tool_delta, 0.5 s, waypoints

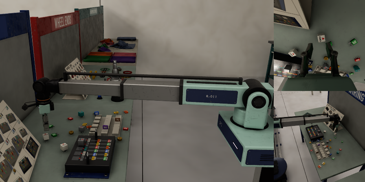R -470 638 1267, -1 100 0, -39 -1 92, 42. Base. Camera 1578, 1 32 95, 100 -2 0

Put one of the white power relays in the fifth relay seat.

R506508555501499486500
